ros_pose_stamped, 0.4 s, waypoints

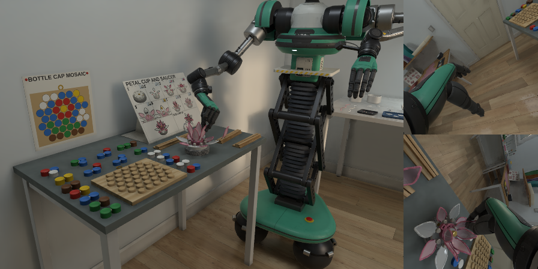R 604 -201 109, 41 -7 -91, 0 100 -8, 0, tips 15 41 125, 17 53 126, 6 45 63, -10 43 55, -22 42 51. L 415 293 276, 14 1 -99, -99 -4 -14, 96, tips 15 12 123, 21 -106 124, 4 -106 125, -13 -107 122, -28 -104 102. Base. Camera 1564 438 476, -78 -53 -32, -57 82 1
right_pose: {position: {x: 0.6036, y: -0.2006, z: 0.1094}, orientation: {x: -0.011, y: 0.977, z: -0.038, w: 0.209}}
right_gripper: {position: 0.0000}
right_thumb: {thumb_x: 0.0153, thumb_y: 0.0411, thumb_z: 0.1245}
right_index: {index_x: 0.0171, index_y: 0.0532, index_z: 0.1256}
right_middle: {middle_x: 0.0065, middle_y: 0.0454, middle_z: 0.0629}
right_ring: {ring_x: -0.0099, ring_y: 0.0432, ring_z: 0.0554}
right_little: {little_x: -0.0221, little_y: 0.0420, little_z: 0.0505}
left_pose: {position: {x: 0.4153, y: 0.2925, z: 0.2765}, orientation: {x: -0.719, y: 0.691, z: -0.050, w: 0.052}}
left_gripper: {position: 0.0960}
left_thumb: {thumb_x: 0.0151, thumb_y: 0.0120, thumb_z: 0.1231}
left_index: {index_x: 0.0211, index_y: -0.1057, index_z: 0.1242}
left_middle: {middle_x: 0.0040, middle_y: -0.1062, middle_z: 0.1253}
left_ring: {ring_x: -0.0125, ring_y: -0.1069, ring_z: 0.1216}
left_little: {little_x: -0.0281, little_y: -0.1044, little_z: 0.1022}
base: {forward: 0.0000, left: 0.0000, turn_left: 0.000}

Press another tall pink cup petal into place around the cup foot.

right_pose: {position: {x: 0.6035, y: -0.2010, z: 0.0994}, orientation: {x: -0.010, y: 0.977, z: -0.039, w: 0.209}}
right_thumb: {thumb_x: 0.0162, thumb_y: 0.0522, thumb_z: 0.1207}
right_index: {index_x: 0.0187, index_y: 0.0421, index_z: 0.1215}
right_middle: {middle_x: 0.0065, middle_y: 0.0455, middle_z: 0.0629}
right_ring: {ring_x: -0.0101, ring_y: 0.0434, ring_z: 0.0553}
right_little: {little_x: -0.0217, little_y: 0.0420, little_z: 0.0504}
left_pose: {position: {x: 0.4151, y: 0.2925, z: 0.2766}, orientation: {x: -0.719, y: 0.691, z: -0.050, w: 0.052}}
